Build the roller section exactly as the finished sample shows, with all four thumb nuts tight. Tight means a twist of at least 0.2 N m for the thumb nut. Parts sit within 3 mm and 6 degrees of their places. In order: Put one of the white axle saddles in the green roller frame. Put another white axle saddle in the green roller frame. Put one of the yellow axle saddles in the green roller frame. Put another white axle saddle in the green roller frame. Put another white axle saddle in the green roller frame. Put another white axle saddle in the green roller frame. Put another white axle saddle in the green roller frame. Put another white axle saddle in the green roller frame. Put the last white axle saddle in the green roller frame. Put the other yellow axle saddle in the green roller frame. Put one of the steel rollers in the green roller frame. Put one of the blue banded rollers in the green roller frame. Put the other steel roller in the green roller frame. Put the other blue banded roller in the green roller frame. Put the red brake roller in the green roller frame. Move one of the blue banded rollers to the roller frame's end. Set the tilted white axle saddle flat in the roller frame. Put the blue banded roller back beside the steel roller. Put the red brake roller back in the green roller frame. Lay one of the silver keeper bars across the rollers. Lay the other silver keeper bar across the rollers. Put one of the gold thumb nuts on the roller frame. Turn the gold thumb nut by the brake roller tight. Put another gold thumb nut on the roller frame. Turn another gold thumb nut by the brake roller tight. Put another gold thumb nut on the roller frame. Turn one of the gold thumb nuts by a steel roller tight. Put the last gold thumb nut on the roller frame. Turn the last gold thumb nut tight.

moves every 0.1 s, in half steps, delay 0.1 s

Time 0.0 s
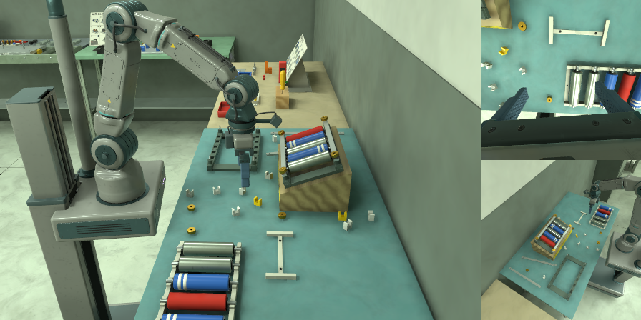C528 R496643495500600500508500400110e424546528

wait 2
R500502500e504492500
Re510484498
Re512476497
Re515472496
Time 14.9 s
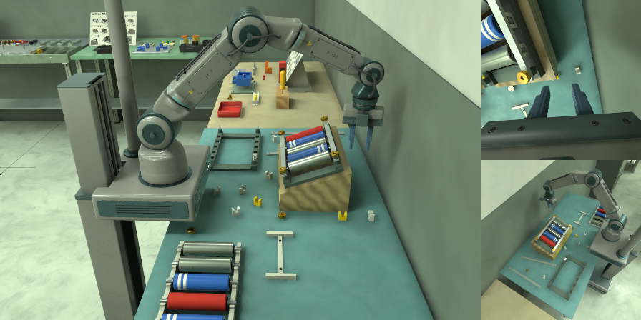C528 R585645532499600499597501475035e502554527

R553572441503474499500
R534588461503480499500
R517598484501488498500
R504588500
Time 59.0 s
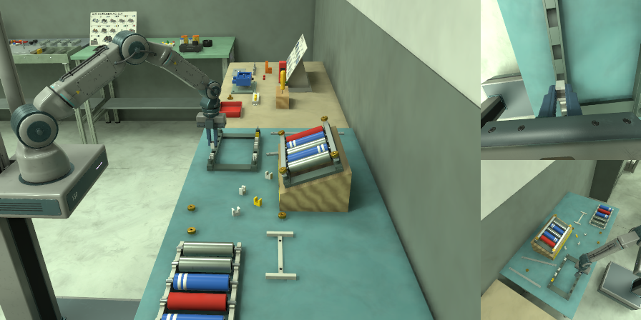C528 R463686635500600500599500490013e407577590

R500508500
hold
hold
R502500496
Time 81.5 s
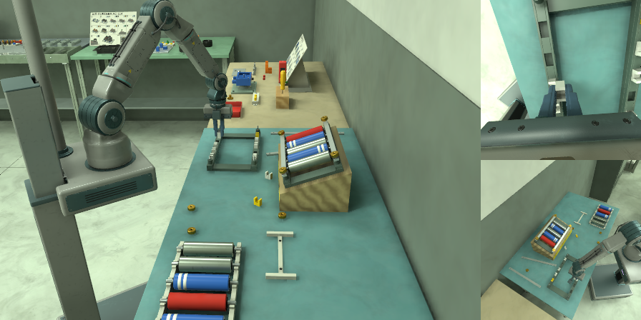C528 R469683652500600500599500490013e426556615

R491536531501496498500
R497522512
R498506504
hold
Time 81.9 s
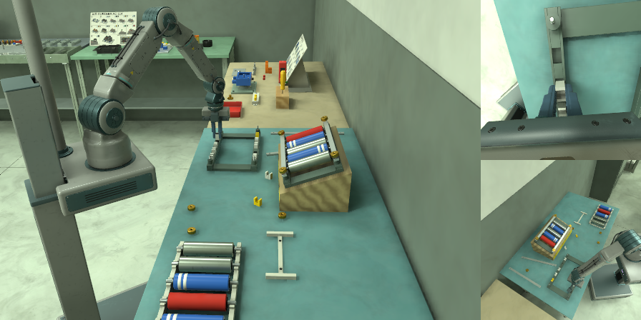C528 R466689661500600500600500493013e426562622

hold
R500508496
R499516493
R497516496
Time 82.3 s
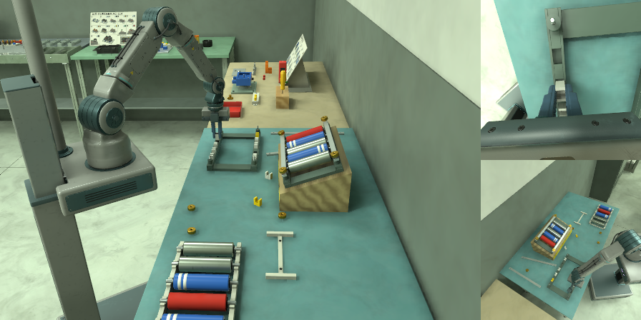C528 R466689661500600500600500493013e426562622

R498510499
R500506500
R501506498
R503512499
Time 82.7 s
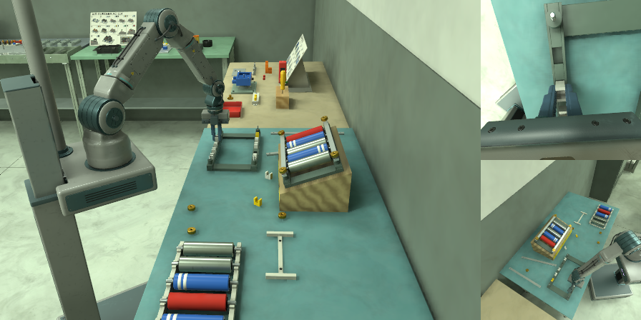C528 R466692660500600501600500493013e427563622

R501516498
R501512498
hold
hold
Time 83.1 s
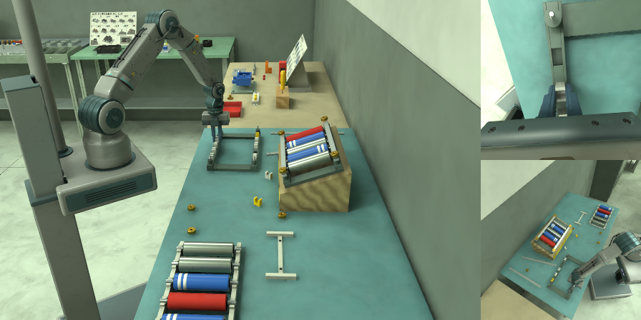C528 R466693660500600501600500493013e428565623

R501506498499500502515
R501506498500500500512
hold
hold
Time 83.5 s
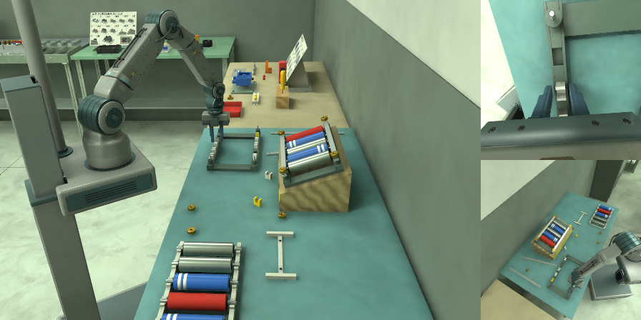C528 R466694660500600500600500493025e428565623

R500480500500498500500
R501450498
R514434480497492501500
R535440450493482501500
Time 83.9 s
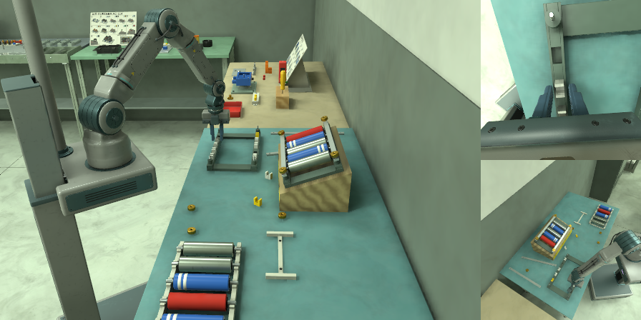C528 R466690660500600500600500493025e427562621

R554460426491474500509
R561478416491468500500
R561490416489466499500
R562494419490466497500
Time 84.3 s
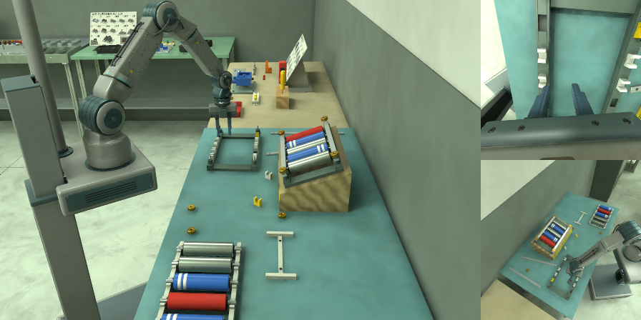C528 R476680646500600495599500511034e430556612

R559498420490466497500
R556500421488464497500
R556500423489464495500
R555498424491466496500e516498477
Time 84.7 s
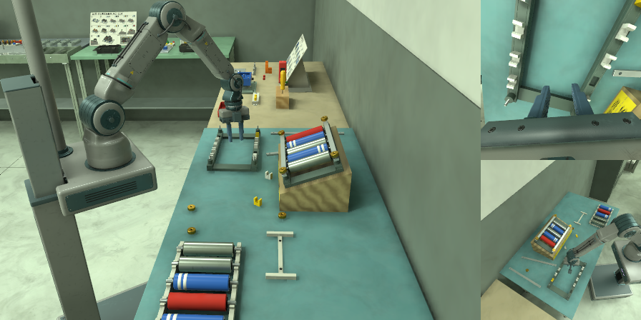C528 R489680629504599488593500537034e437556605

R556496421492466494500e517498475
R560494418490464493500
R564498415490466493500
R568506415492466494500
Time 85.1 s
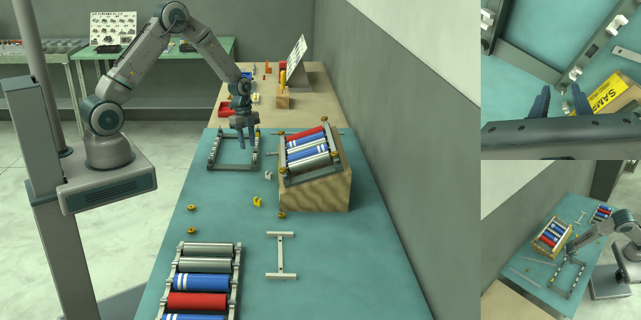C528 R501679612512598484580500560034e441555599

R568516420495468493500
R561522425495472493500
R546530442496478494500
R528538465497486496500
